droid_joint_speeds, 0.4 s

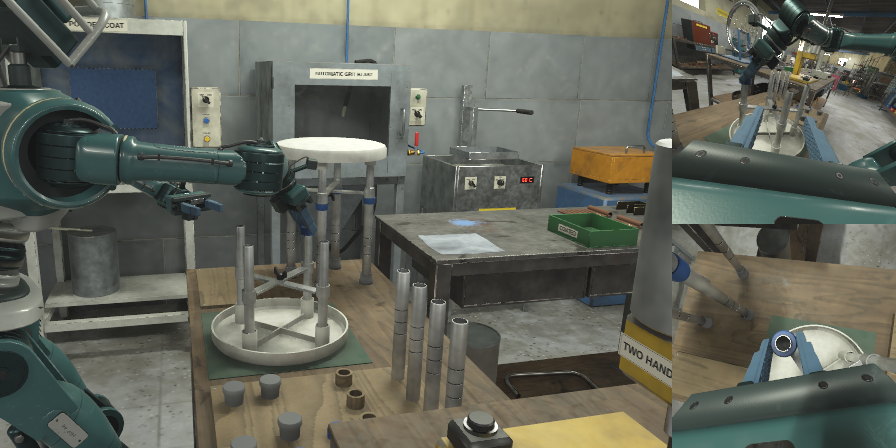R joints 84 26 -91 87 -124 72 66, 609 -92 238, 53 1 -85, 2 -100 0, 34. L joints 70 60 -102 91 12 53 -127, 458 143 250, 12 -99 0, -99 -12 0, 56. Torso joints 398. Base. Camera -176 -1268 607, 58 78 -25, 81 -59 2

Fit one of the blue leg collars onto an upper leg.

[-0.11, -0.03, -0.05, -0.05, -0.11, -0.10, 0.04, 1.00, 0.00, 0.00, 0.00, 0.00, 0.00, 0.00, 0.00, 0.49, 0.000, 0.000, 0.000, 0.000]
